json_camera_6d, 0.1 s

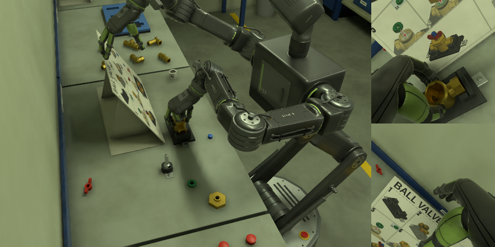R -192 -227 1165, 1 75 66, -90 29 -32, 96, tips 15 -12 123, 21 106 124, 4 106 125, -13 107 122, -28 104 102. L -22 -11 1341, 1 75 66, 96 -18 19, 36, tips 15 -20 124, 24 -72 126, 6 -71 125, -10 -42 56, -22 -41 51. Base. Camera 928, -1 -75 -66
{"right": {"position": [-0.192, -0.227, 1.165], "rotation": [0.431, 0.590, -0.683, -0.903, 0.290, -0.318], "gripper": 0.096, "thumb": [0.015, -0.012, 0.123], "index": [0.021, 0.106, 0.124], "middle": [0.004, 0.106, 0.125], "ring": [-0.013, 0.107, 0.122], "little": [-0.028, 0.104, 0.102]}, "left": {"position": [-0.022, -0.011, 1.341], "rotation": [-0.264, -0.633, 0.728, 0.965, -0.180, 0.193], "gripper": 0.036, "thumb": [0.015, -0.020, 0.124], "index": [0.024, -0.072, 0.126], "middle": [0.006, -0.071, 0.125], "ring": [-0.010, -0.042, 0.056], "little": [-0.022, -0.041, 0.051]}, "base": [0.000, 0.000, 0.000]}

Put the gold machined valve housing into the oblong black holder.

{"right": {"position": [-0.192, -0.227, 1.165], "rotation": [0.431, 0.591, -0.682, -0.902, 0.290, -0.319], "gripper": 0.096, "thumb": [0.015, -0.012, 0.123], "index": [0.021, 0.106, 0.124], "middle": [0.004, 0.106, 0.125], "ring": [-0.013, 0.107, 0.122], "little": [-0.028, 0.104, 0.102]}, "left": {"position": [-0.021, -0.011, 1.341], "rotation": [-0.263, -0.633, 0.728, 0.965, -0.180, 0.192], "gripper": 0.035, "thumb": [0.014, -0.019, 0.124], "index": [0.024, -0.072, 0.126], "middle": [0.006, -0.072, 0.125], "ring": [-0.011, -0.042, 0.056], "little": [-0.021, -0.041, 0.051]}, "base": [0.000, 0.000, 0.000]}
